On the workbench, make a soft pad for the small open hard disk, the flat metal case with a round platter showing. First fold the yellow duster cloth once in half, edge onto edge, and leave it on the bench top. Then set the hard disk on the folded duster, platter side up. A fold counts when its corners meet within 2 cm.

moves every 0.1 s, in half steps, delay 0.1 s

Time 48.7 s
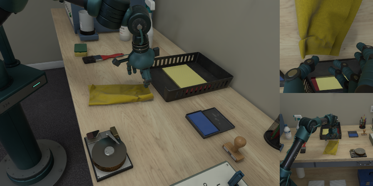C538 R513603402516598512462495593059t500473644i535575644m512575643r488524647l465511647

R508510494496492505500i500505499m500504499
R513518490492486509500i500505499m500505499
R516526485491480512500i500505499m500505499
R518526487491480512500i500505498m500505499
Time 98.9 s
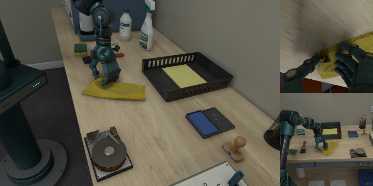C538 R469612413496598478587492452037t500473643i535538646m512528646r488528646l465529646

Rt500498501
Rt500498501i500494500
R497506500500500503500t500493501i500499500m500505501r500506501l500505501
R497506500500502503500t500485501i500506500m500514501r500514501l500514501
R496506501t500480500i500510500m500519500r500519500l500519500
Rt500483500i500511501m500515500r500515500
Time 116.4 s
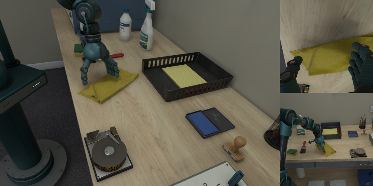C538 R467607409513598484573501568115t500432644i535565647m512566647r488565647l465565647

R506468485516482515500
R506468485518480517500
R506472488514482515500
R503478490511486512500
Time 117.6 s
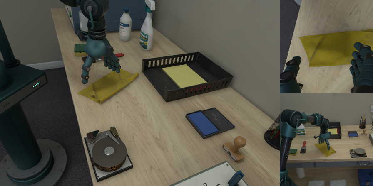C538 R469598398501600500563500577125t500428644i535571646m512570647r488570647l465571647

R514498399499516496500m500501500
R515494396498518497500
R516496395498518497500
R515496394498518497500
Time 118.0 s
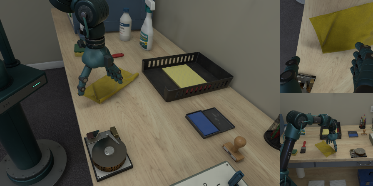C538 R473597377503600499572499569126t500426644i535571646m512571647r488571647l465571647

R514496392498518497500
R515496394498516497500
R517496392498516497500
R515496396498518497500
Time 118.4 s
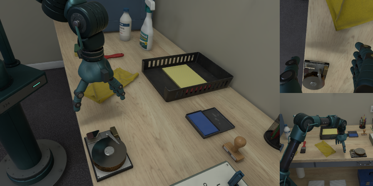C538 R476596356505600498580498560126t500426644i535571646m512571647r488571647l465571647

R515498396498518497500
R513496405499516496500
R511498424498512497500
R509498446498508497500
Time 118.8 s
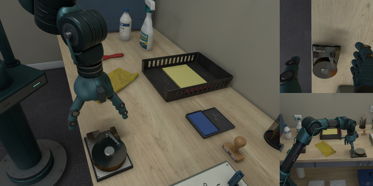C538 R478596337507600496586496551126t500426644i535571646m512571647r488571647l465571647

R506500471
R502500489499502498500
hold
hold
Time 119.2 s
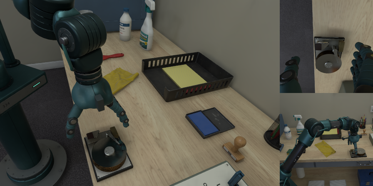C538 R479596333508600495587496549126t500426644i535571646m512571647r488571647l465571647

hold
R510510487500502500500t500502501i500499500
R521522474501506502500t500505502i500497501m500498501r500499501l500498501
R530534460501508502500t500501500i500499500m500499500r500501500l500499500
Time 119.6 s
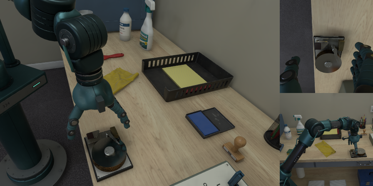C538 R481598331507600496588496548125t500428645i535570647m512571647r488571647l465571647

R535538456501510502500t500504501i500499500m500498500r500499500l500499500
R531544462502508503500t500506502i500498501m500498501r500497501l500498501
R522544473504506505500t500499500i500501500m500500499r500499500l500500499
R512542486504502505500t500498499m500501500
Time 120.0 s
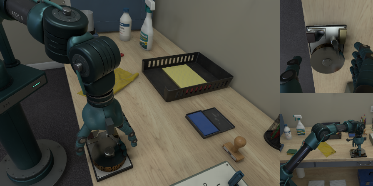C538 R487606324504600497590497543120t500431646i535569647m512569647r488569648l465569647

R505540494504500505500r500501499l500501499
R500538500504500505500m500501500
R500532500504500505500
R500520500
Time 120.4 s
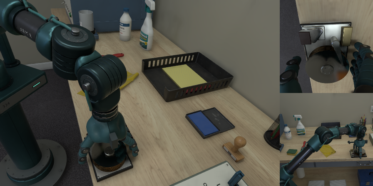C538 R487613323501600500590499543123t500429645i535570647m512570647r488570647l465570646

R500508500501500502500
R500500500
hold
hold
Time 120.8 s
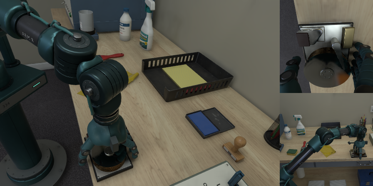C538 R488614323500600500590500543124t500429645i535570647m512570647r488570647l465570646

Rt500503500i500497500m500497500r500497500l500496500
Rt500505500i500495500m500495500r500495500l500494500
Rr500495500
Ri500496500m500496500r500495500l500495500
Rt500502499i500496500m500496500r500495500l500494500
Rt500502499i500495500m500495500r500495500l500494500
R500502500t500503500i500495500m500496500r500495500l500494500
Rt500503500i500495500m500495500r500495500l500494500
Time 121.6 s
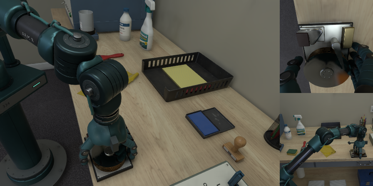C538 R488614323500600500590499543109t500434644i535562647m512562647r488561647l465560646

Rt500504500i500495500m500495500r500495500l500499500
Rt500504500i500495500m500495500r500495500
Rt500504500i500495500m500495500r500494500
Rt500504499i500494500m500495500r500499500
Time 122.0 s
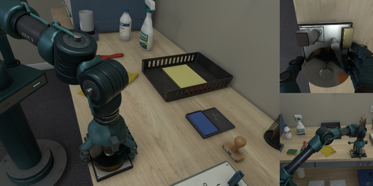C538 R488614323501600500590499543101t500438645i535557646m512558646r488557646l465559646

Ri500499500m500494500
Rt500503501i500498501m500498501r500497501l500497501
Rt500513502i500494501m500494501r500492501l500493501
Rt500523501i500489501m500490501r500488501l500489501
Rt500525501i500488501m500488501r500487501l500489501
Rt500526500i500487501m500487501r500486501l500488501
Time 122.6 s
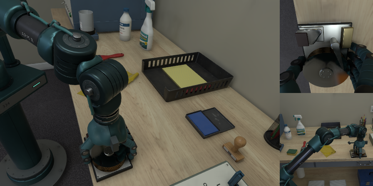C538 R488614323501600500590499543097t500441645i535556647m512556647r488556646l465557647

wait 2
R497488500
R498472501
R500446510498500497500
R498428521495500494500
R496418535494502492500
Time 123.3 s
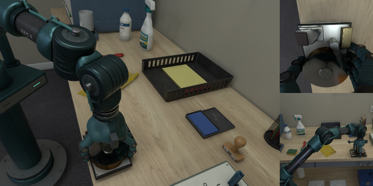C538 R487608324502600500590499543097t500441645i535555647m512555647r488556647l465556647

R495428549495506494500
R492454569498518497500
R490482583502530499500
R490496600503536500500
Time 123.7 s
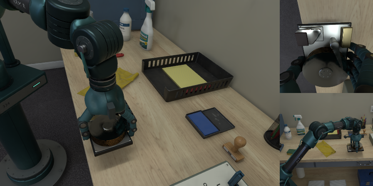C538 R486597335505600496594497535097t500441645i535555647m512555647r488555647l465556647

R490498603503538500500
R489500608504538502500
R488500607504540502500
R489500606504538502500
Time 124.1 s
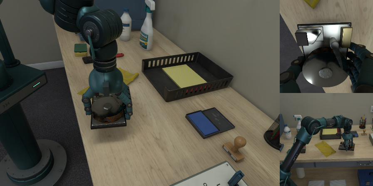C538 R484598356504600497600497509097t500441645i535555647m512555647r488555647l465556647

R489500606503538500500
R489500606503538500500
R488500607504538502500
R488500607504538502500
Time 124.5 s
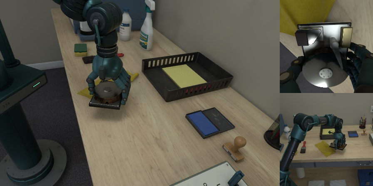C538 R482599377503600497598497482097t500441645i535555647m512555647r488555647l465556647

R488500607504538502500
R488500604504538502500
R490500600503536500500
R493498580503528500500
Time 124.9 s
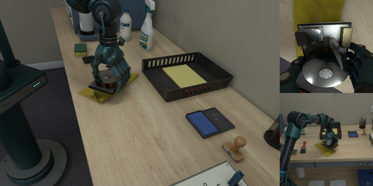C538 R479600398501600499590499457097t500441645i535555647m512555647r488555647l465556647

R495498559503520500500
R496496531503512500500
hold
hold
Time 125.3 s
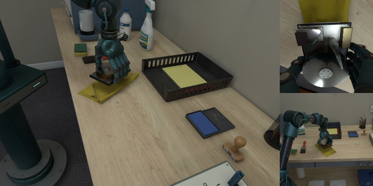C538 R478600409501600500584499445097t500441645i535555647m512555647r488555647l465556647

hold
R500512500
R500530500
R500542500
